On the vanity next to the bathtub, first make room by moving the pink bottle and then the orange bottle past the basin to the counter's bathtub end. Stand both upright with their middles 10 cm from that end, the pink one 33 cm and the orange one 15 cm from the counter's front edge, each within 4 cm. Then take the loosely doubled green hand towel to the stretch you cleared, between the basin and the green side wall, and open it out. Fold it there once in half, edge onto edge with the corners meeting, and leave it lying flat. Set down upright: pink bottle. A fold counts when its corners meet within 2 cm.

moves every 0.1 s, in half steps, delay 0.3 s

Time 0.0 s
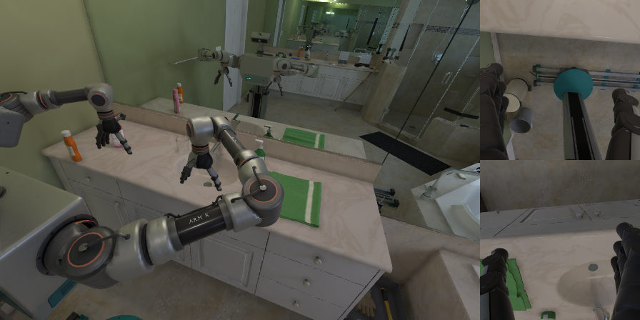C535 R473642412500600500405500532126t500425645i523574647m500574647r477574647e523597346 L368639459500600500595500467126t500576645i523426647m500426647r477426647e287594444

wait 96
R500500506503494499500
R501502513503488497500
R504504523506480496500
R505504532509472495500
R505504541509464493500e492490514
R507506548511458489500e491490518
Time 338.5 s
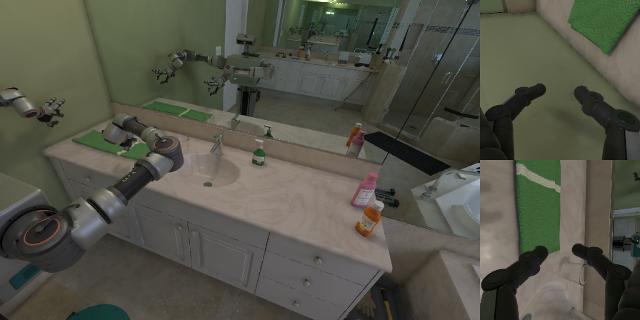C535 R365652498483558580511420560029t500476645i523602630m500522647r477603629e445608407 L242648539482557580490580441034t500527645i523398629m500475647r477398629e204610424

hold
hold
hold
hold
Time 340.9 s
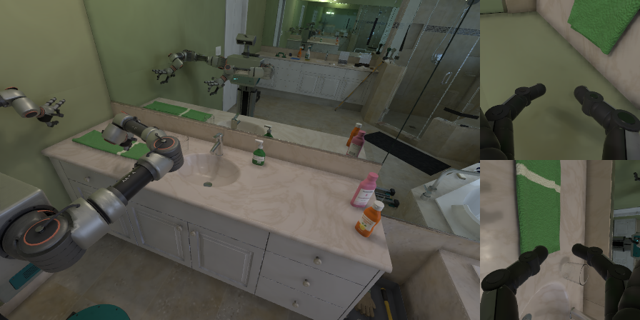C535 R365652498483558580511420560029t500476645i523602630m500522647r477603629e445608407 L242648539482557580490580441034t500527645i523398629m500475647r477398629e204610424

hold
hold
hold
hold
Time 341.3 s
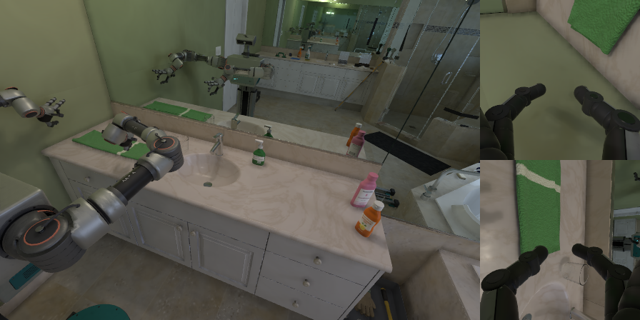C535 R365652498483558580511420560029t500476645i523602630m500522647r477603629e445608407 L242648539482557580490580441034t500527645i523398629m500475647r477398629e204610424

hold
hold
hold
hold
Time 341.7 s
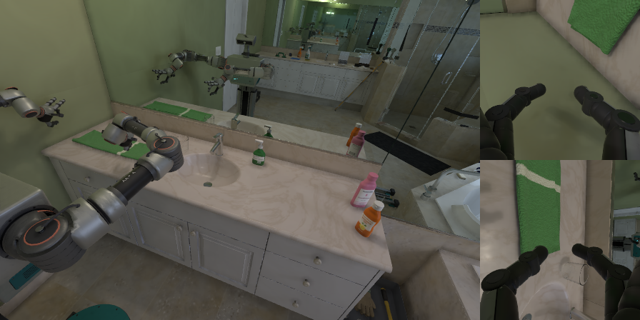C535 R365652498483558580511420560029t500476645i523602630m500522647r477603629e445608407 L242648539482557580490580441034t500527645i523398629m500475647r477398629e204610424

hold
hold
hold
hold
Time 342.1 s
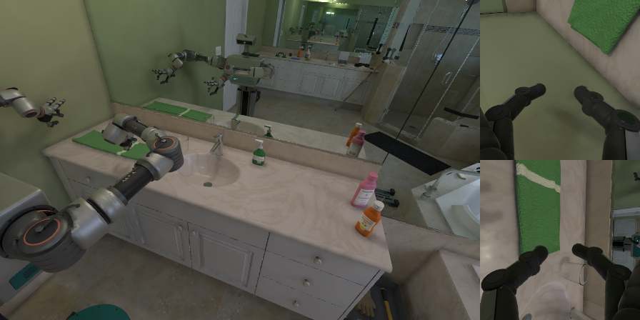C535 R365652498483558580511420560029t500476645i523602630m500522647r477603629e445608407 L242648539482557580490580441034t500527645i523398629m500475647r477398629e204610424

hold
hold
hold
hold
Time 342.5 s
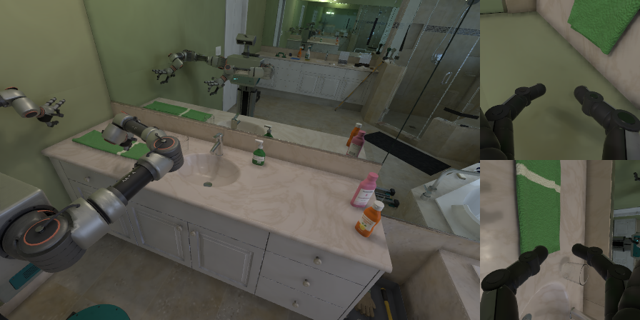C535 R365652498483558580511420560029t500476645i523602630m500522647r477603629e445608407 L242648539482557580490580441034t500527645i523398629m500475647r477398629e204610424

hold
hold
hold
hold
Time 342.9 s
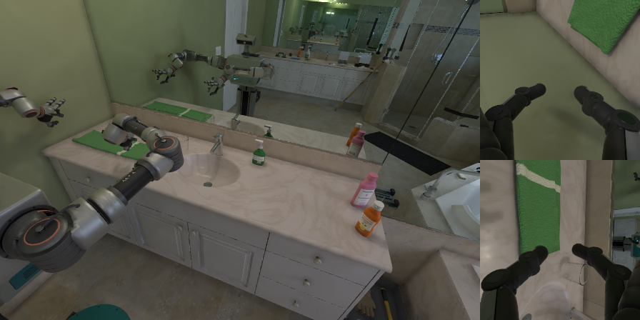C535 R365652498483558580511420560029t500476645i523602630m500522647r477603629e445608407 L242648539482557580490580441034t500527645i523398629m500475647r477398629e204610424

hold
hold
hold
hold
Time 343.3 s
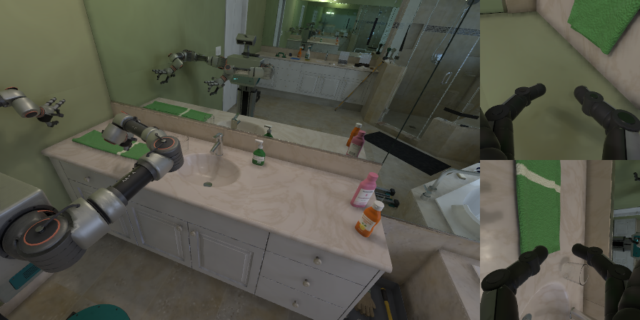C535 R365652498483558580511420560029t500476645i523602630m500522647r477603629e445608407 L242648539482557580490580441034t500527645i523398629m500475647r477398629e204610424

hold
hold
hold
hold
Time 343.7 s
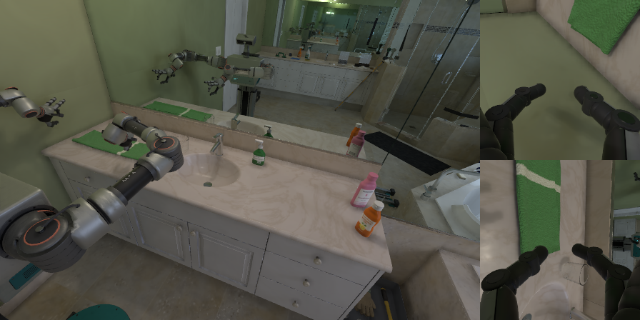C535 R365652498483558580511420560029t500476645i523602630m500522647r477603629e445608407 L242648539482557580490580441034t500527645i523398629m500475647r477398629e204610424

hold
hold
hold
hold
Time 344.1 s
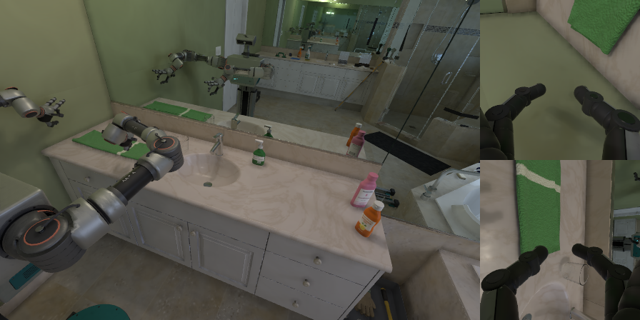C535 R365652498483558580511420560029t500476645i523602630m500522647r477603629e445608407 L242648539482557580490580441034t500527645i523398629m500475647r477398629e204610424

hold
hold
hold
hold
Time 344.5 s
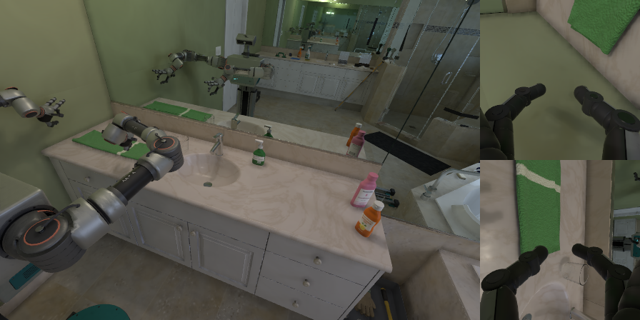C535 R365652498483558580511420560029t500476645i523602630m500522647r477603629e445608407 L242648539482557580490580441034t500527645i523398629m500475647r477398629e204610424

hold
hold
hold
hold
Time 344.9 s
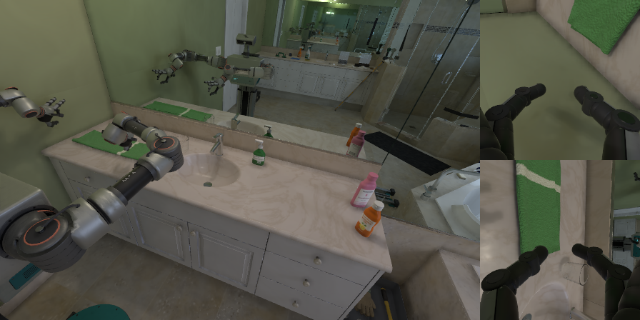C535 R365652498483558580511420560029t500476645i523602630m500522647r477603629e445608407 L242648539482557580490580441034t500527645i523398629m500475647r477398629e204610424

hold
hold
hold
hold
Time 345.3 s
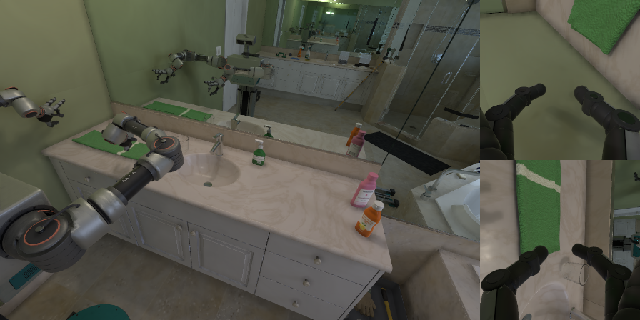C535 R365652498483558580511420560029t500476645i523602630m500522647r477603629e445608407 L242648539482557580490580441034t500527645i523398629m500475647r477398629e204610424

hold
hold
hold
hold
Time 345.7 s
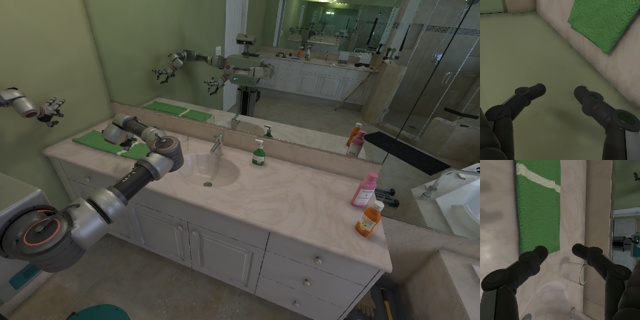C535 R365652498483558580511420560029t500476645i523602630m500522647r477603629e445608407 L242648539482557580490580441034t500527645i523398629m500475647r477398629e204610424

hold
hold
hold
hold
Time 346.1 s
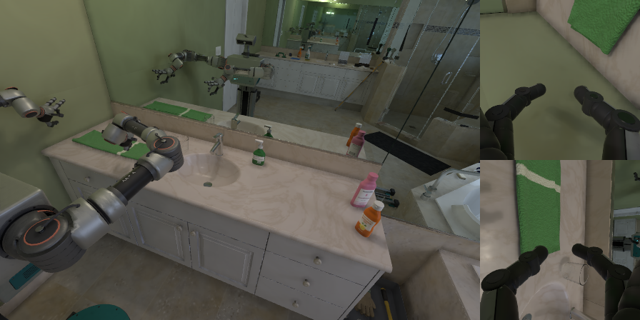C535 R365652498483558580511420560029t500476645i523602630m500522647r477603629e445608407 L242648539482557580490580441034t500527645i523398629m500475647r477398629e204610424

hold
hold
hold
hold
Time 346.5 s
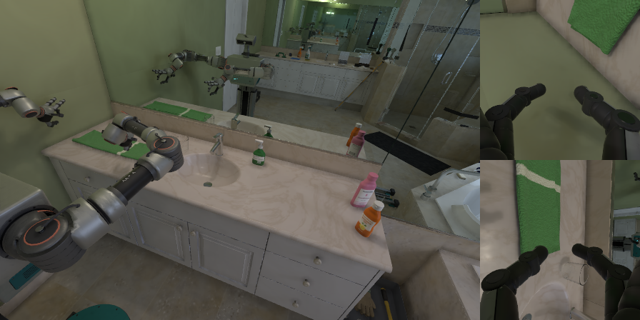C535 R365652498483558580511420560029t500476645i523602630m500522647r477603629e445608407 L242648539482557580490580441034t500527645i523398629m500475647r477398629e204610424

hold
hold
hold
hold
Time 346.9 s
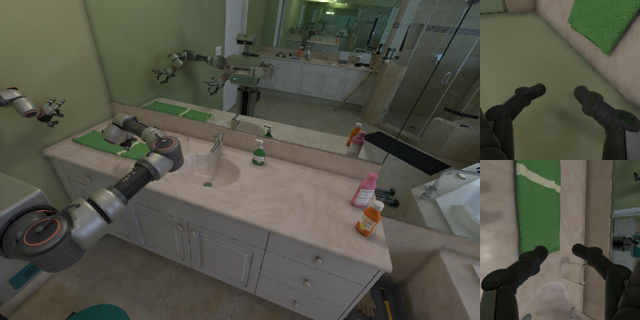C535 R365652498483558580511420560029t500476645i523602630m500522647r477603629e445608407 L242648539482557580490580441034t500527645i523398629m500475647r477398629e204610424

hold
hold
hold
hold
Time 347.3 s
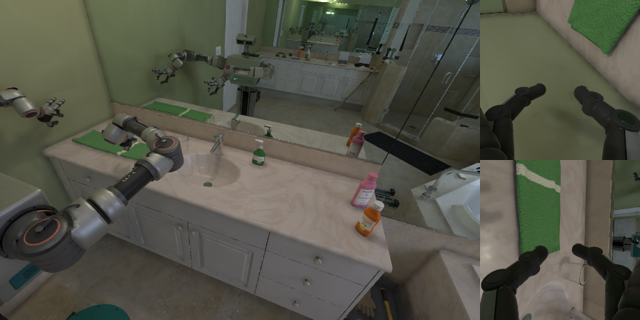C535 R365652498483558580511420560029t500476645i523602630m500522647r477603629e445608407 L242648539482557580490580441034t500527645i523398629m500475647r477398629e204610424

hold
hold
hold
hold
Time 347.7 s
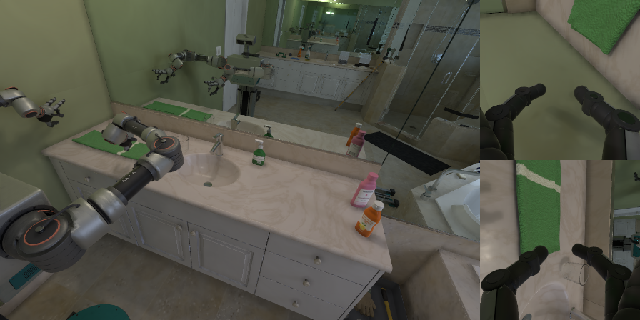C535 R365652498483558580511420560029t500476645i523602630m500522647r477603629e445608407 L242648539482557580490580441034t500527645i523398629m500475647r477398629e204610424

hold
hold
hold
hold
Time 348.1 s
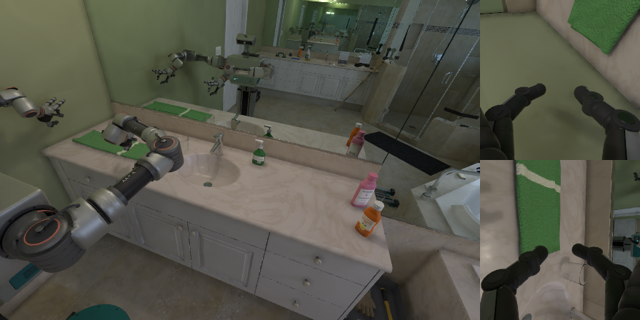C535 R365652498483558580511420560029t500476645i523602630m500522647r477603629e445608407 L242648539482557580490580441034t500527645i523398629m500475647r477398629e204610424

hold
hold
hold
hold
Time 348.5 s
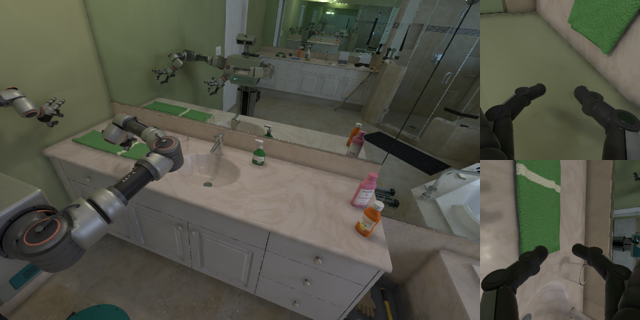C535 R365652498483558580511420560029t500476645i523602630m500522647r477603629e445608407 L242648539482557580490580441034t500527645i523398629m500475647r477398629e204610424

hold
hold
hold
hold
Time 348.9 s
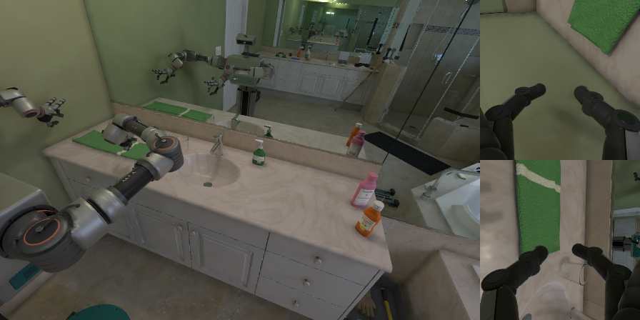C535 R365652498483558580511420560029t500476645i523602630m500522647r477603629e445608407 L242648539482557580490580441034t500527645i523398629m500475647r477398629e204610424

hold
hold
hold
hold
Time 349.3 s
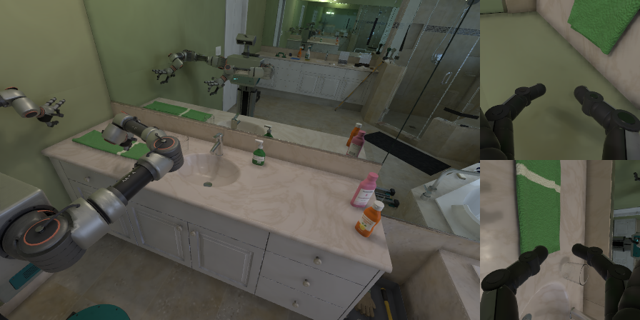C535 R365652498483558580511420560029t500476645i523602630m500522647r477603629e445608407 L242648539482557580490580441034t500527645i523398629m500475647r477398629e204610424

hold
hold
hold
hold
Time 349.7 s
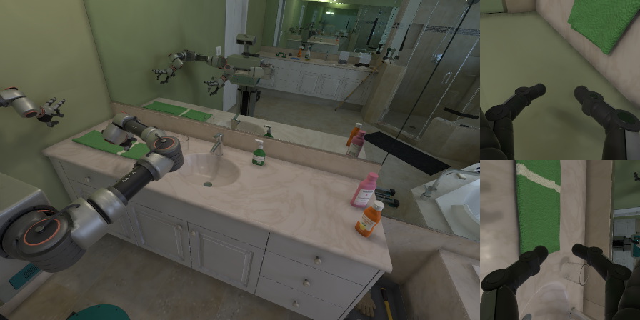C535 R365652498483558580511420560029t500476645i523602630m500522647r477603629e445608407 L242648539482557580490580441034t500527645i523398629m500475647r477398629e204610424

hold
hold
hold
hold
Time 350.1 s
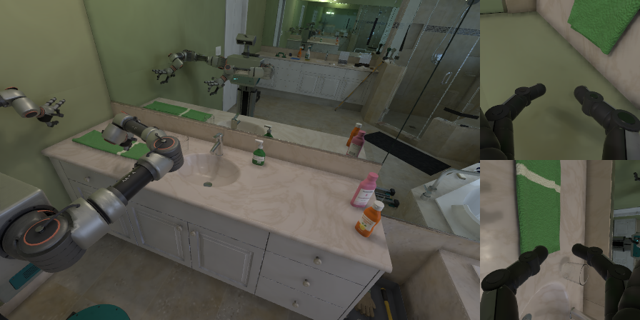C535 R365652498483558580511420560029t500476645i523602630m500522647r477603629e445608407 L242648539482557580490580441034t500527645i523398629m500475647r477398629e204610424

hold
hold
hold
hold
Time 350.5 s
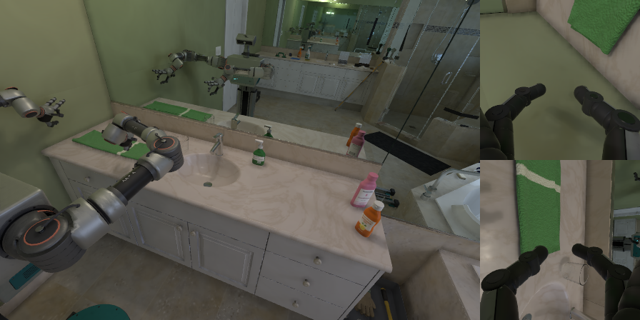C535 R365652498483558580511420560029t500476645i523602630m500522647r477603629e445608407 L242648539482557580490580441034t500527645i523398629m500475647r477398629e204610424

hold
hold
hold
hold
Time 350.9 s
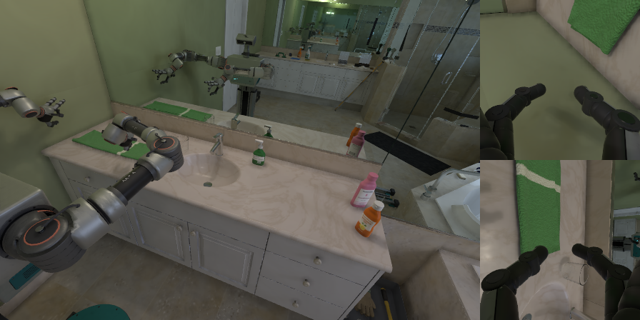C535 R365652498483558580511420560029t500476645i523602630m500522647r477603629e445608407 L242648539482557580490580441034t500527645i523398629m500475647r477398629e204610424

hold
hold
hold
hold
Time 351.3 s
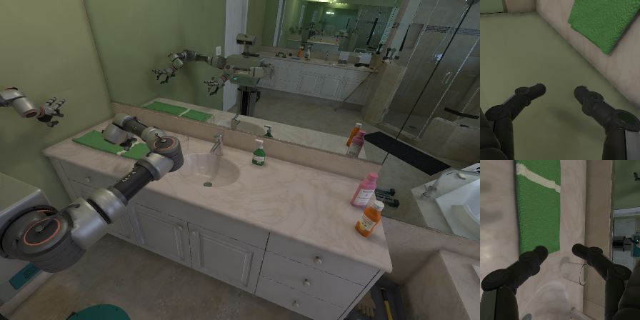C535 R365652498483558580511420560029t500476645i523602630m500522647r477603629e445608407 L242648539482557580490580441034t500527645i523398629m500475647r477398629e204610424

hold
hold
hold
hold
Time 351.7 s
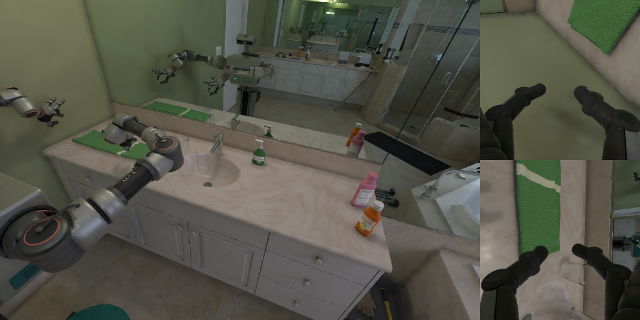C535 R365652498483558580511420560029t500476645i523602630m500522647r477603629e445608407 L242648539482557580490580441034t500527645i523398629m500475647r477398629e204610424

hold
hold
hold
hold
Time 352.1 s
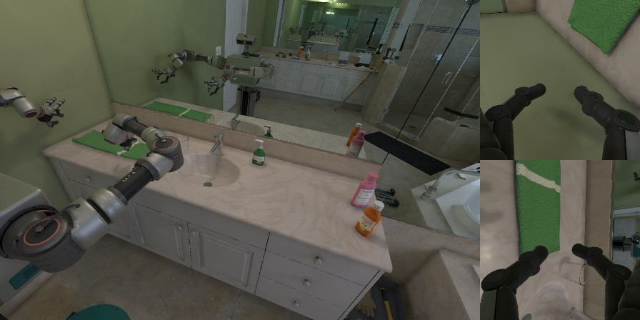C535 R365652498483558580511420560029t500476645i523602630m500522647r477603629e445608407 L242648539482557580490580441034t500527645i523398629m500475647r477398629e204610424

hold
hold
hold
hold
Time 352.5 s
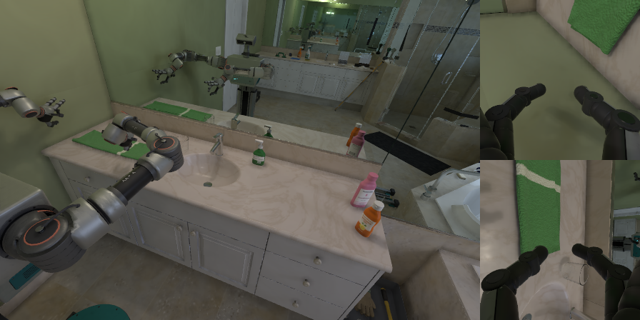C535 R365652498483558580511420560029t500476645i523602630m500522647r477603629e445608407 L242648539482557580490580441034t500527645i523398629m500475647r477398629e204610424

hold
hold
hold
hold
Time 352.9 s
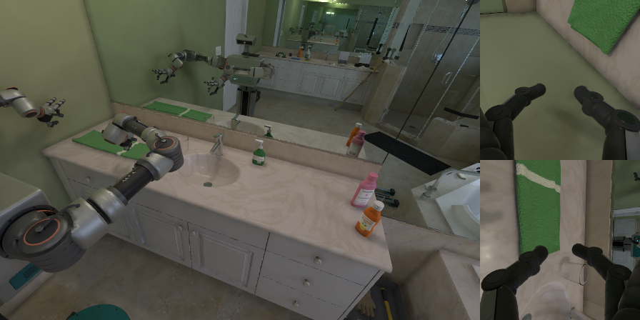C535 R365652498483558580511420560029t500476645i523602630m500522647r477603629e445608407 L242648539482557580490580441034t500527645i523398629m500475647r477398629e204610424

hold
hold
hold
hold
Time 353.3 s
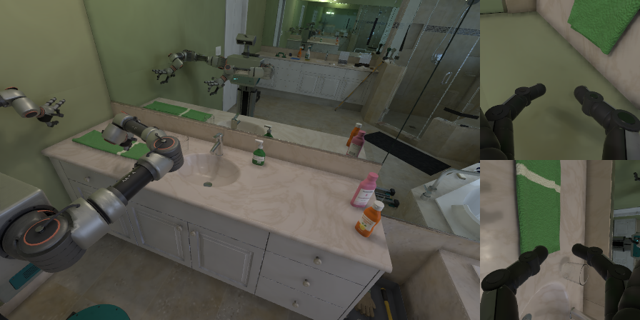C535 R365652498483558580511420560029t500476645i523602630m500522647r477603629e445608407 L242648539482557580490580441034t500527645i523398629m500475647r477398629e204610424

hold
hold
hold
hold
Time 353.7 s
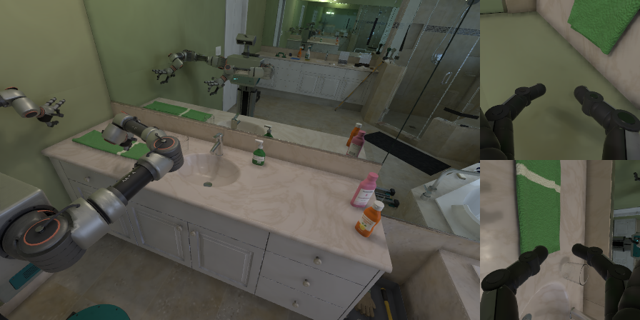C535 R365652498483558580511420560029t500476645i523602630m500522647r477603629e445608407 L242648539482557580490580441034t500527645i523398629m500475647r477398629e204610424

hold
hold
hold
hold
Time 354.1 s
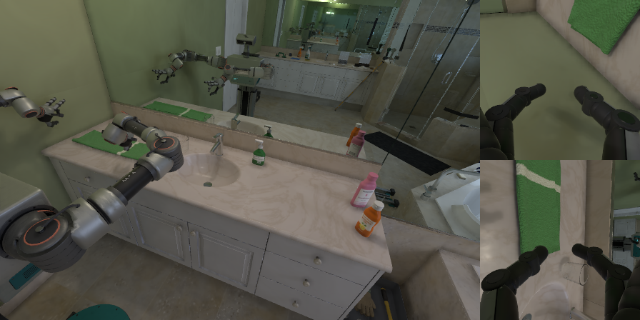C535 R365652498483558580511420560029t500476645i523602630m500522647r477603629e445608407 L242648539482557580490580441034t500527645i523398629m500475647r477398629e204610424

hold
hold
hold
hold
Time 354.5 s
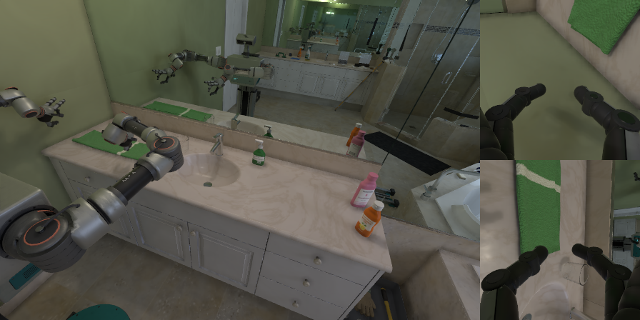C535 R365652498483558580511420560029t500476645i523602630m500522647r477603629e445608407 L242648539482557580490580441034t500527645i523398629m500475647r477398629e204610424

hold
hold
hold
hold
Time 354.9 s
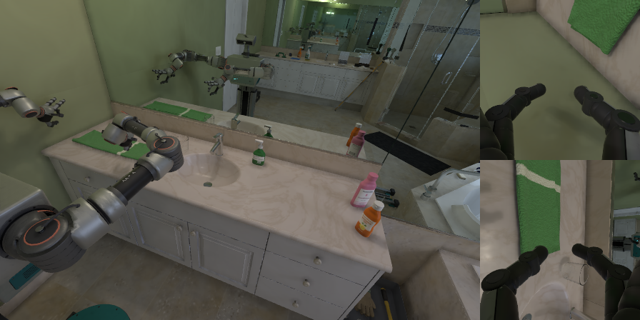C535 R365652498483558580511420560029t500476645i523602630m500522647r477603629e445608407 L242648539482557580490580441034t500527645i523398629m500475647r477398629e204610424

hold
hold
hold
hold
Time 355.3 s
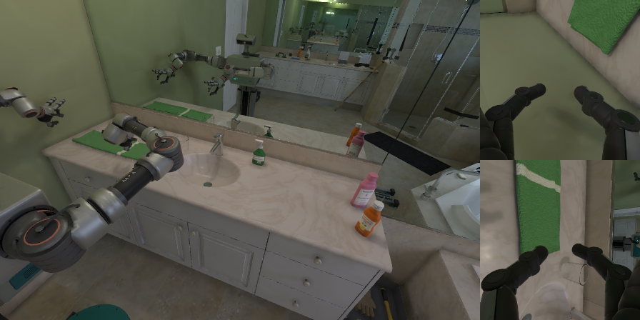C535 R365652498483558580511420560029t500476645i523602630m500522647r477603629e445608407 L242648539482557580490580441034t500527645i523398629m500475647r477398629e204610424

hold
hold
hold
hold
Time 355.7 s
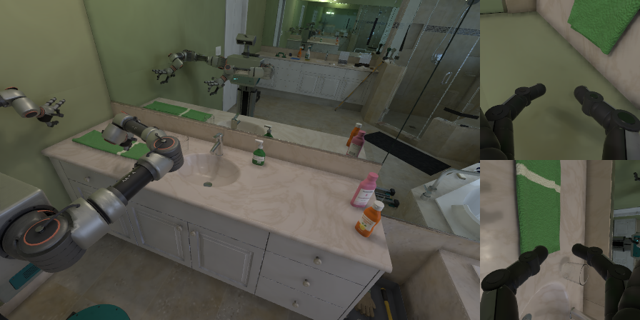C535 R365652498483558580511420560029t500476645i523602630m500522647r477603629e445608407 L242648539482557580490580441034t500527645i523398629m500475647r477398629e204610424

hold
hold
hold
hold
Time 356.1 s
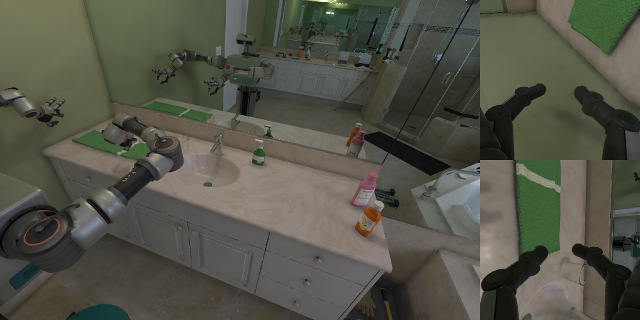C535 R365652498483558580511420560029t500476645i523602630m500522647r477603629e445608407 L242648539482557580490580441034t500527645i523398629m500475647r477398629e204610424

hold
hold
hold
hold
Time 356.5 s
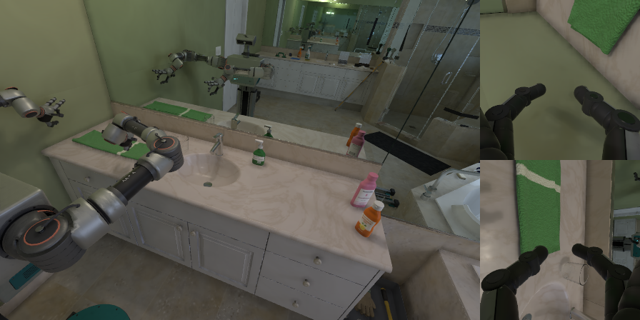C535 R365652498483558580511420560029t500476645i523602630m500522647r477603629e445608407 L242648539482557580490580441034t500527645i523398629m500475647r477398629e204610424

hold
hold
hold
hold
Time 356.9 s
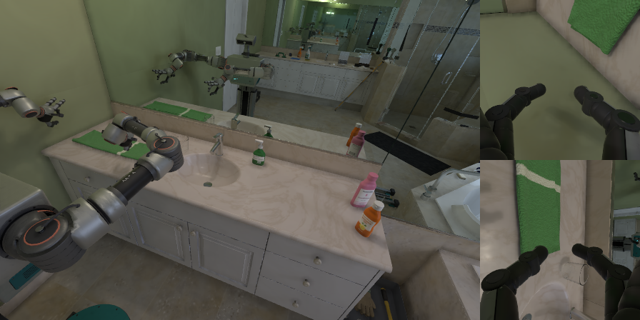C535 R365652498483558580511420560029t500476645i523602630m500522647r477603629e445608407 L242648539482557580490580441034t500527645i523398629m500475647r477398629e204610424

hold
hold
hold
hold
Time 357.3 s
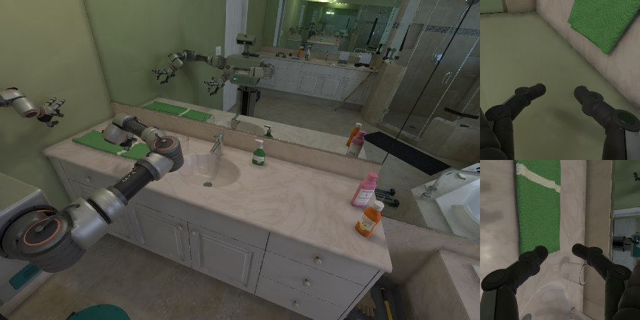C535 R365652498483558580511420560029t500476645i523602630m500522647r477603629e445608407 L242648539482557580490580441034t500527645i523398629m500475647r477398629e204610424

hold
hold
hold
hold
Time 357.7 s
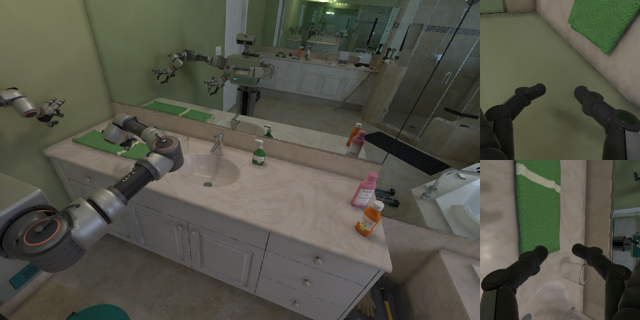C535 R365652498483558580511420560029t500476645i523602630m500522647r477603629e445608407 L242648539482557580490580441034t500527645i523398629m500475647r477398629e204610424

hold
hold
hold
hold
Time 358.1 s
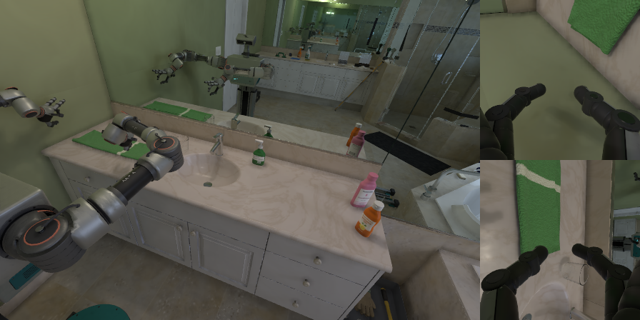C535 R365652498483558580511420560029t500476645i523602630m500522647r477603629e445608407 L242648539482557580490580441034t500527645i523398629m500475647r477398629e204610424

hold
hold
hold
hold
